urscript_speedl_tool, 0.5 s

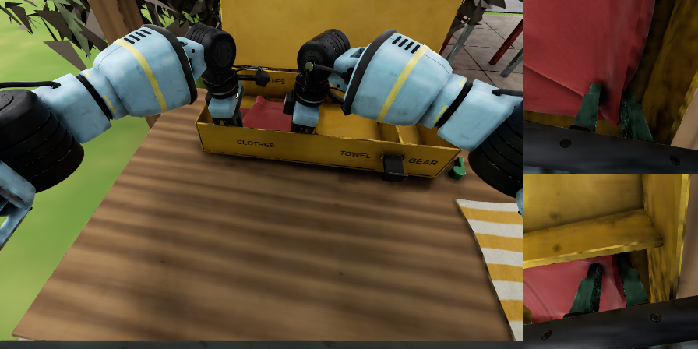R 81 395 431, -12 99 10, -14 9 -99, 24. L -61 394 452, 15 99 7, -14 9 -99, 24. Base. Head 0 52. Camera 441, 0 79 62, 100 0 0

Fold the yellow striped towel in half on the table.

speedl(in_tool([-0.004, -0.002, -0.037, 0.03, -0.01, 0.00]), a=5) # right
rq_move(194) # right
speedl(in_tool([0.005, -0.003, -0.035, 0.02, 0.00, 0.00]), a=5) # left
rq_move(196) # left
set_base([0.000, 0.000, 0.000])
set_head([0.00, 0.00])
